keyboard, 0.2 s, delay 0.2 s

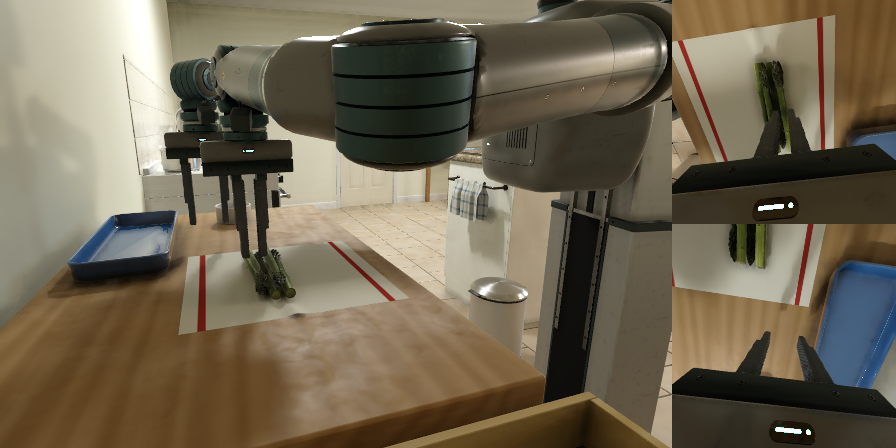R -256 175 775, 0 100 -1, -95 0 -30, 50. L -132 186 596, 0 100 0, -95 0 -32, 15. Base. Camera 235, 0 24 97, 100 2 0

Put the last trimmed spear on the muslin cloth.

L> d7 r2 e1 z35
